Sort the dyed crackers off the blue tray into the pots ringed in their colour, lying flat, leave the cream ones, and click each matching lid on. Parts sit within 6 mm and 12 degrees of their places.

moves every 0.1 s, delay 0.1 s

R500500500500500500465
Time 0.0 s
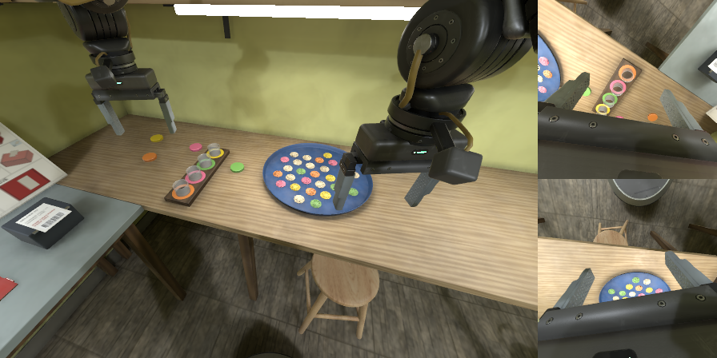C542 R540560306500600500400500494110e603493303 L426558359500600500400500494110e406491300 E497542

R496502502500505500500e497496499 L499500497499503501500
R491505506500512500500e491490496 L498500492498509501500e503492494
R484508511500517500500e484487497 L497499486497513501500e502487488
R477511515500519500500e477487500 L496499481497514502500e500485485
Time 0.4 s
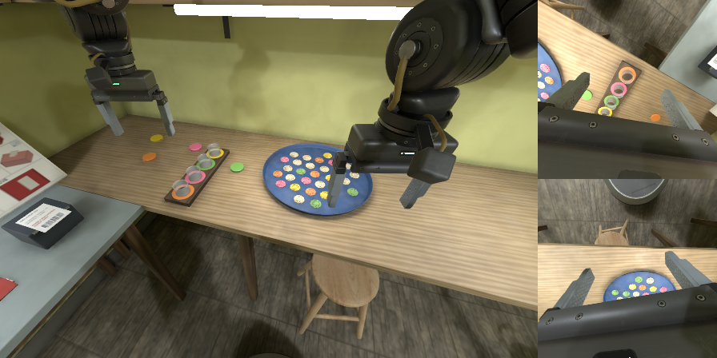C542 R538561307500600500400500502110e601492302 L426558358499600499400499500110e406489299 E497542

R473514518500520500500e472488503 L496499478497513502500e496487485
R472515520501520500500e470492506 L495500478497513502500e493490486
R472516521501519501500e470499512 L495500477497513502500e492492487
R472516521501519501500 L496500477497513502500e493492487
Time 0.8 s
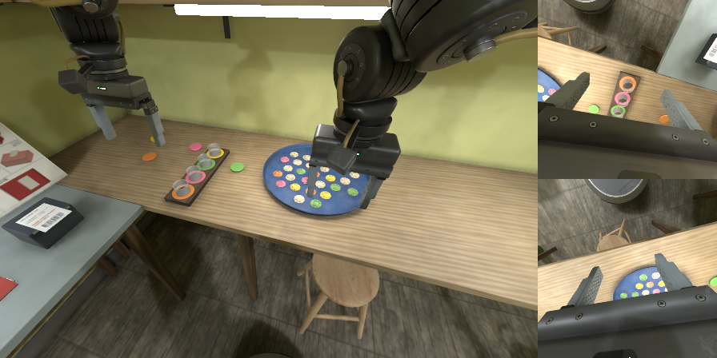C542 R527567315501600500406501534075e589487303 L424558348495600495403496522110e405484293 E497542

R472516520500520501500 L496500477496514502500
R472516519500520500500 L496500477496514502500
R471517520501519500500 L495499477497513501500
R471517520501519500500 L495499477497513501500
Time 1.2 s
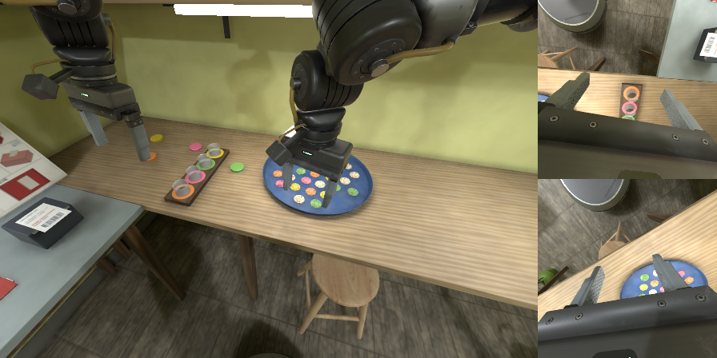C542 R515574324501600499419501559075e576490310 L422558338491599491409495541110e402481287 E497542

R471516519501519501500 L495500477496513502500
R472516518500519501500 L496500477496513502500
R473516519500519500500 L497499478497513502500
R472517519501519500500 L496499478497514502500
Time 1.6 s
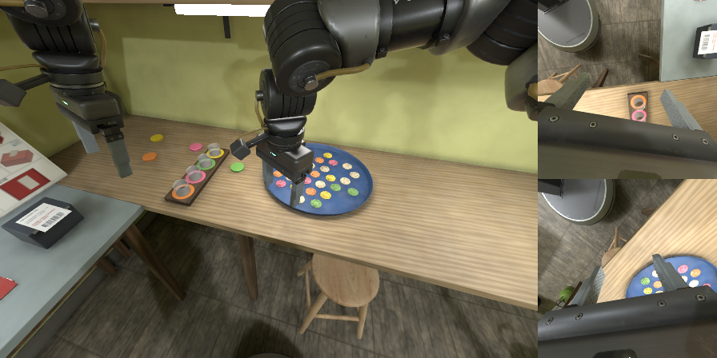C542 R503581332500600499439501579075e564496317 L420558329487598489419495558110e399478282 E497542

R471517518501519500500 L495500477496513502500e497492486
R471517518501519501500 L495500477496513502500
R471517519500519501500 L496499477497513502500
R472517518500519500500 L496499478497513502500
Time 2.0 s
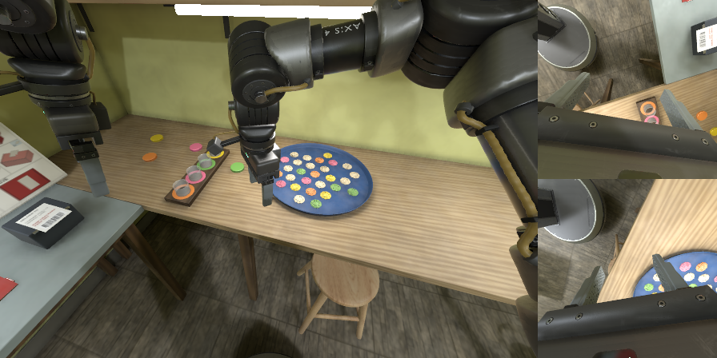C542 R492588339500600500460500592075e550503320 L418558320482598488430496572110e397476277 E497542

R474516517501519500500e468513499 L496499480496513502500
R477514515501519500500e472508496 L495500482496513502500
R482510511501519501500 L497499485497514502500
R488507507501519501500 L498499490497514502500
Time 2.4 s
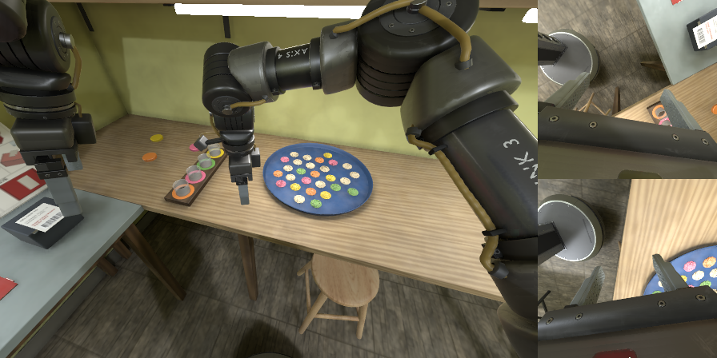C542 R481595347501600499491501600075e537509320 L416558311476596487448498585110e395474272 E497542

R493504504500514500500 L500500495497510501500
R498501503500507500500 L500500498
hold
hold
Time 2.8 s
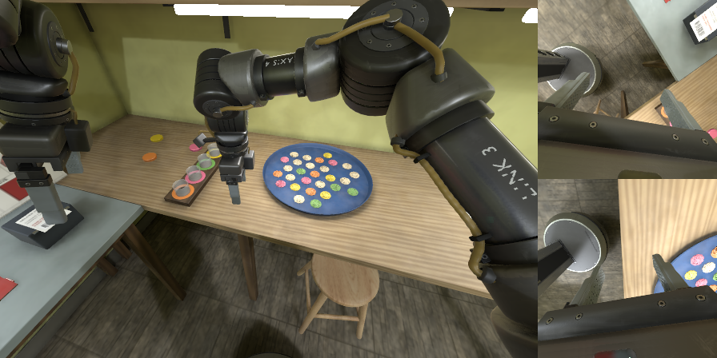C542 R478596348500600500508500600075e532512321 L416558309473596488458500591110e396473270 E497542

R500500499
hold
B500500501
B500500506
B500500516
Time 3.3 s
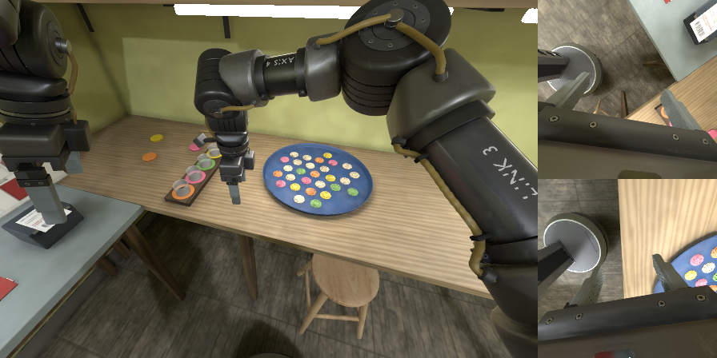C542 R478596348500600500507500600075e532512321 L416558309473596488458500591110e395473270 E497542

B500500528
R498500499 B500500538
L498500499 B500500548
B500500556
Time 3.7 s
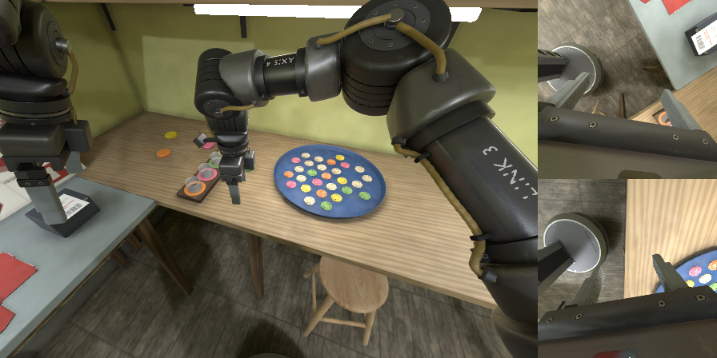C542 R478596348500600500507500600075e530512321 L416558309473596487458500591110e394473269 E497542

R499499500 B500500563
B500500569
R499499499 B500500575
L499500499 B500500577
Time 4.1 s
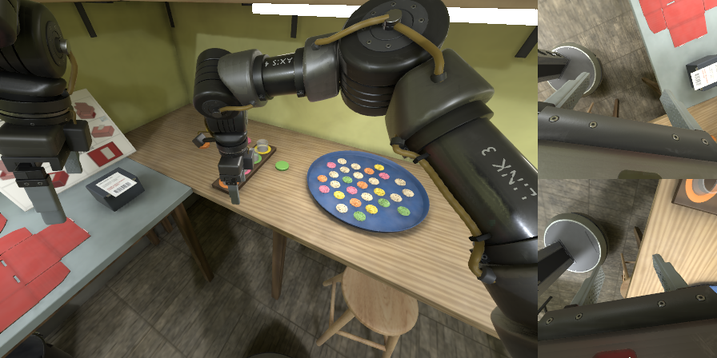C542 R477596348500600500507500600075e532512320 L415558309473596487458500591110e395473270 E497542

B500500579
B500500579
L501499499 B500500578
B500500574
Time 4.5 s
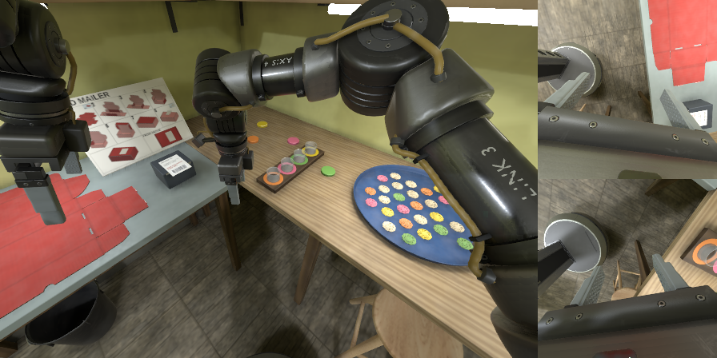C542 R477596348500600500507500600075e532512320 L415558309473596487458500591110e395473270 E497542

R501500500 B500500570
B500500564
B500500556
B500500548
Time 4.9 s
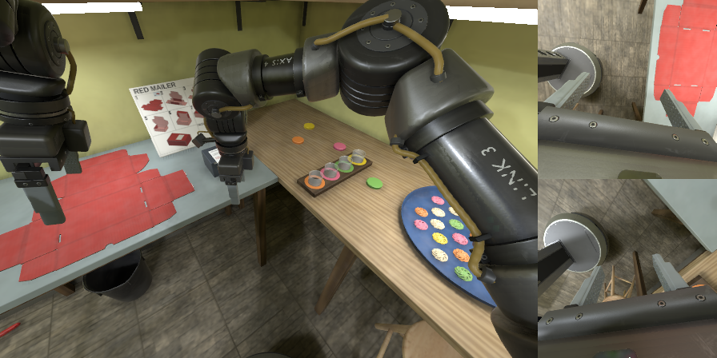C542 R477596348500600500507500600075e530512321 L415558309473596488458500591110e394473268 E497542

B500500539
R502500500 B500500529
L502500501 B500500518
hold
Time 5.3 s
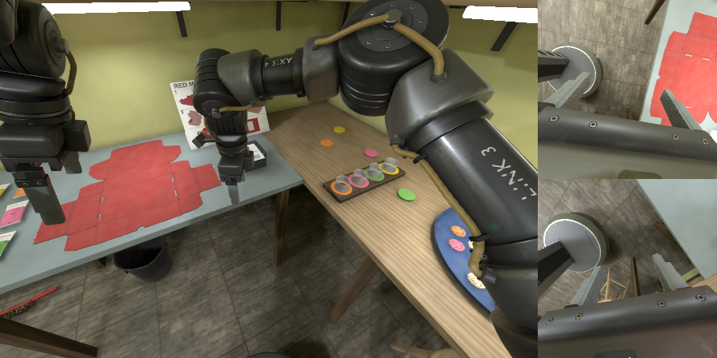C542 R478596348500600500507500600075e532512321 L415558309473596488458500591110e395473270 E497542

R502500500 B505500501
B514500499
B525500499
B535500499
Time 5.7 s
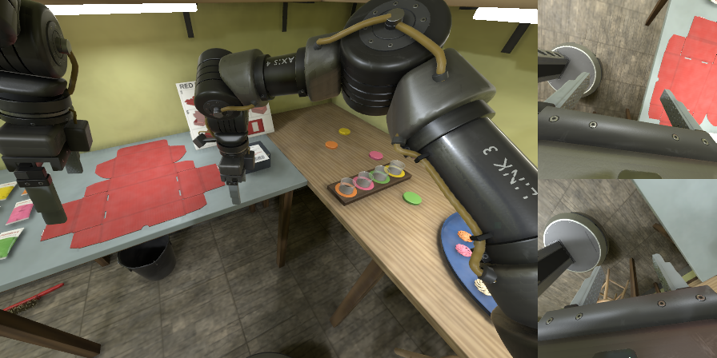C542 R478596349500600500507500600075e532512322 L416557309473596488458500591110e395473271 E497542

B544500500
B551500500
R500500501 B557500500
B562500500
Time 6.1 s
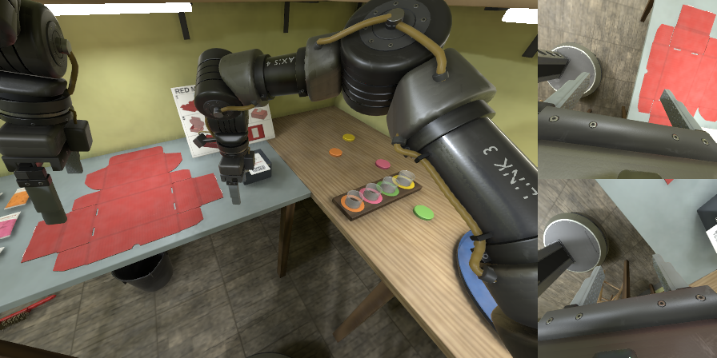C542 R478596348500600500507500600075e532512324 L416558309473596488458500591110e395473273 E497542

B566500500
B568500500
B567500500
B567500500
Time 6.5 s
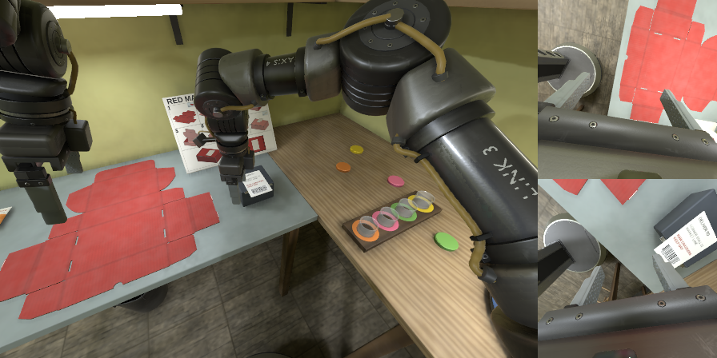C542 R478596348500600500507500600075e532512321 L416558309473596487458500591110e395473270 E497542

B564500500
B559500500
B552500500
B545500500
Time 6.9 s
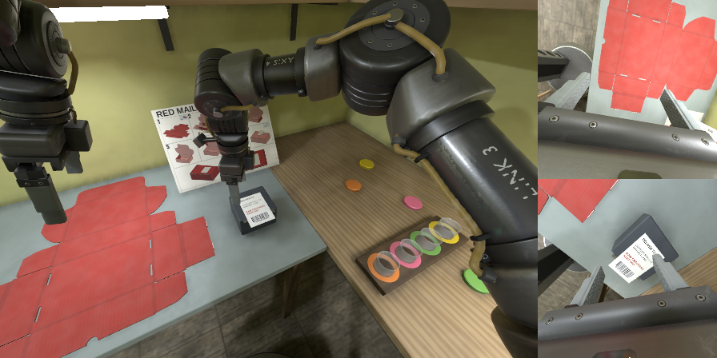C542 R478597348500600500507500600075e532512320 L416558309473596487458500591110e395473270 E497542

B537500500
B527500500
B517500500
B507500499
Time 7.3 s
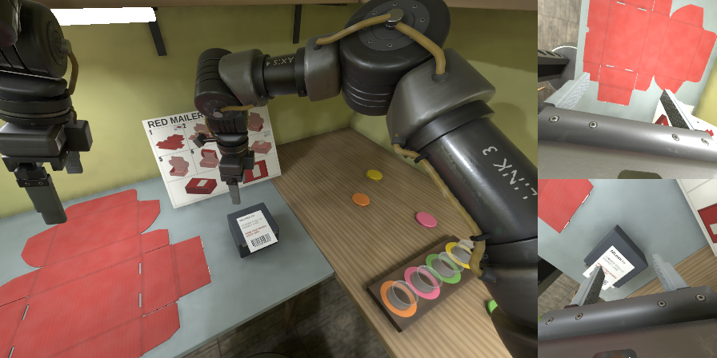C542 R478597348500600500507500600075e532512321 L416558309473596487458500591110e395473271 E497542

B501500495
B499500487
B500500478
R502501501 L502500502 B500500468
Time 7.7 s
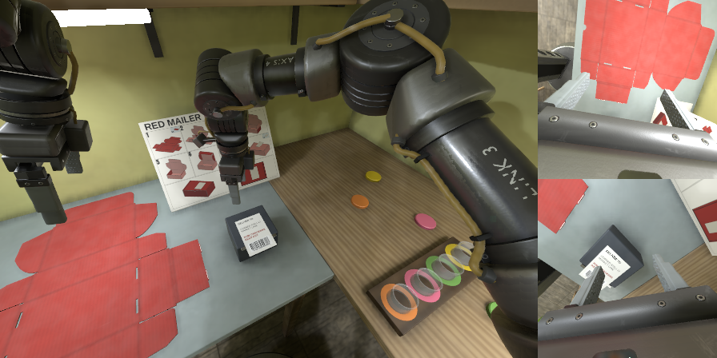C542 R478596348500600500507500600075e533512321 L416558309473596488458500591110e396473271 E497542

R502501502 B500500460
L502500501 B500500452
R501499499 B500500444
B500500438
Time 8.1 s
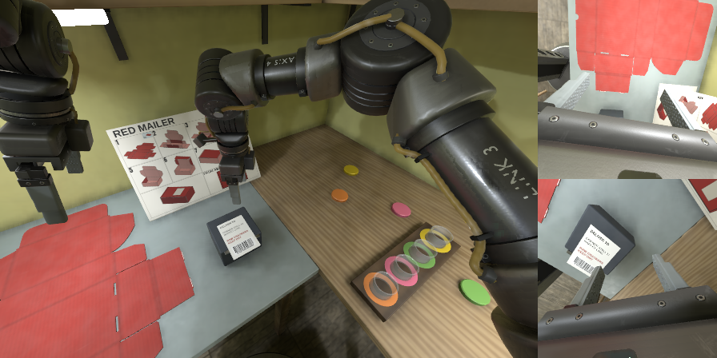C542 R478596348500600500507500600075e533512321 L416558309473596487458500591110e396473270 E497542

B500500433
R501500500 L501500501 B500500427
B500500423
B500500421
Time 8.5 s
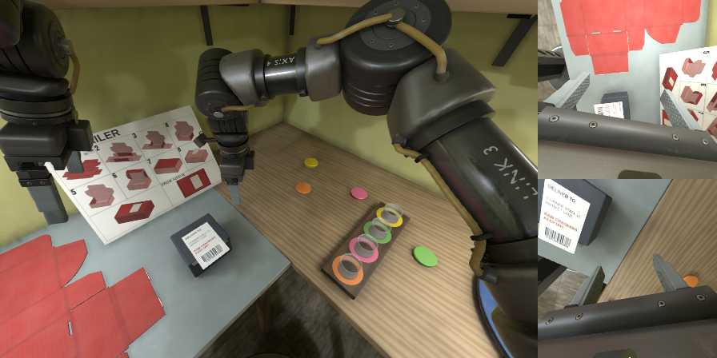C542 R478596348500600500507500600075e533512321 L416558309473596487458500591110e396473271 E497542

R501500500 B500500419
R501500500 B500500419
L500499500500501500500 B500500418
B500500419
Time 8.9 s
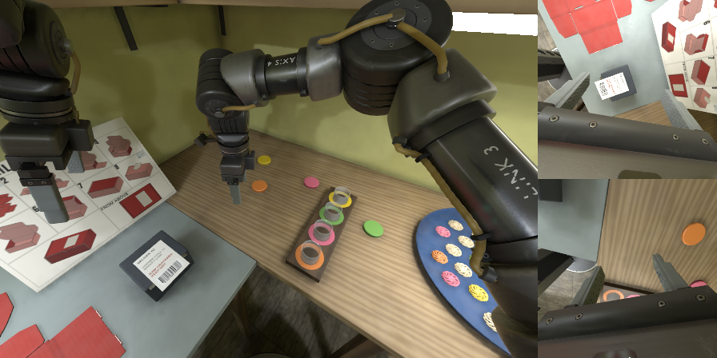C542 R478596348500600500507500600075e533512321 L416558309473596487458500591110e396473271 E497542

B500500423
L500500499 B500500427
B500500431
B500500436
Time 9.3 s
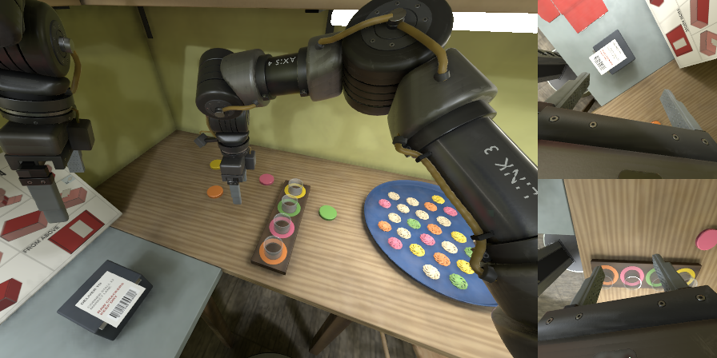C542 R478596348500600500507500600075e533512321 L416558309473596488459500591110e396473271 E497542

L500500499 B500500443
R499500499 B500500450
B500500457
L499500499 B500500467
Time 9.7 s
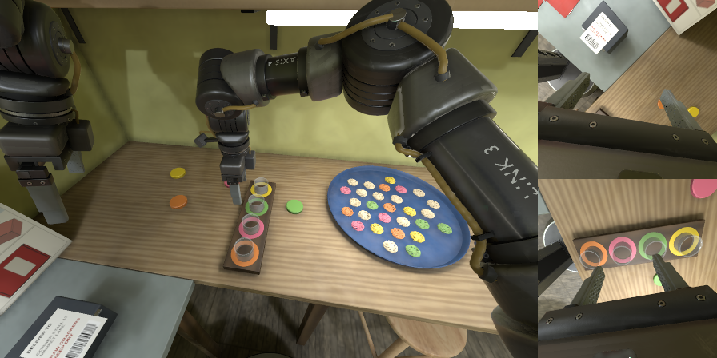C542 R478596348500600500507500600075e533512321 L416558309473596488459500591110e396473271 E497542

B500500475
R499499500 L499500499500499500500 B500500484
R498499500 L499499499
hold
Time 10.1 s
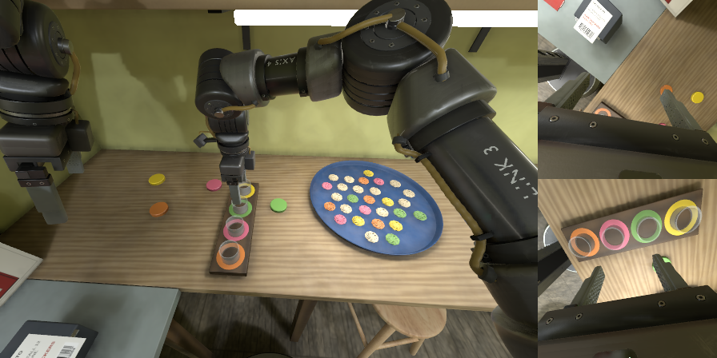C542 R478596348500600500507500600075e532512321 L416558309473595487458500591110e396473270 E497542

hold
hold
hold
R501500500
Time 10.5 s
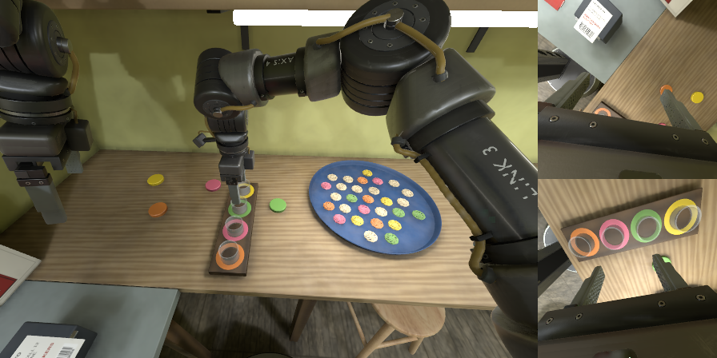C542 R478596348500600500507500600075e532512321 L416558309473596487458500591110e396473271 E497542

L500500500
hold
hold
hold
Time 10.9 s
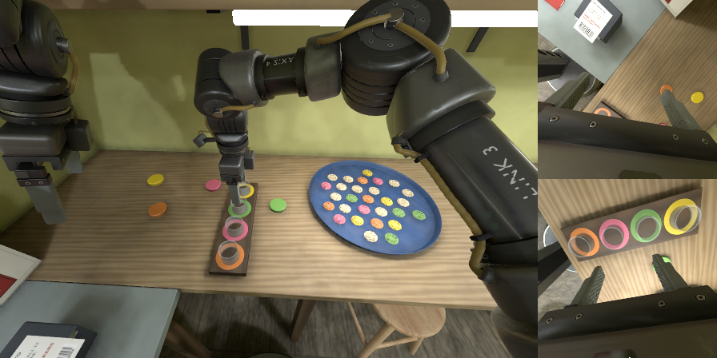C542 R478596348500600500507500600075e532512321 L416558309473596487458500591110e396473270 E497542

hold
E497505
E489520
E480536
E478539
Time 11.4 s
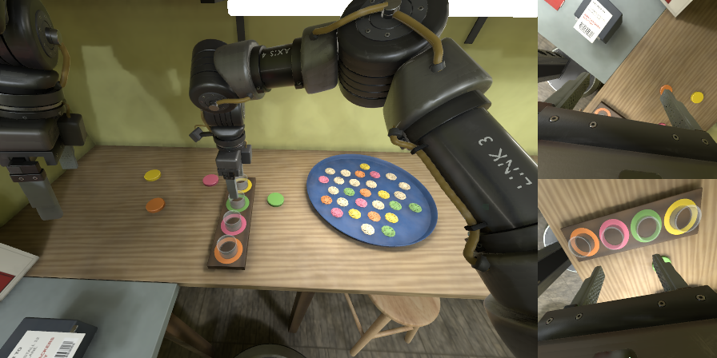C545 R475595348500600500505500600075e530511322 L414557308474596487456500590110e395472269 E495545

hold
hold
hold
hold
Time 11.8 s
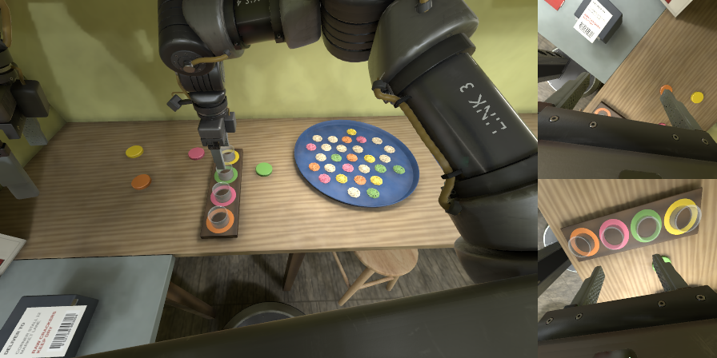C551 R467593348500600500498500600075e524509326 L409555304474596485450500587110e392470264 E491551

hold
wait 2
R510503503500500500473
R521506507
R532510512
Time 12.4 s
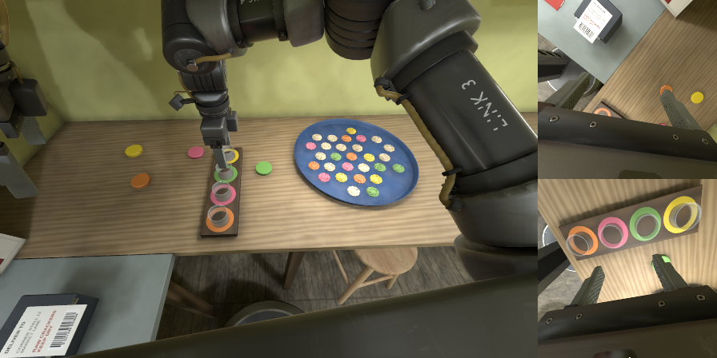C551 R469594349500600500498500600075e526509327 L409555304475596485450500587110e393470264 E491552

R540512515
R545514516
R547514516
R548515516
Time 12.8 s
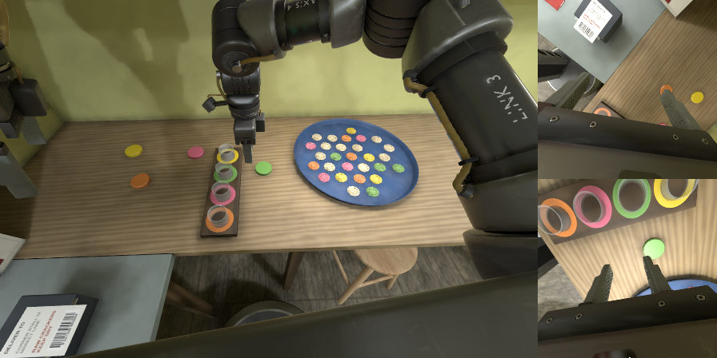C551 R486600355500600500498500600048e539511332 L409555304475596485450500587110e392470263 E491552

R547514517
R548515517
R547515517
R547516516
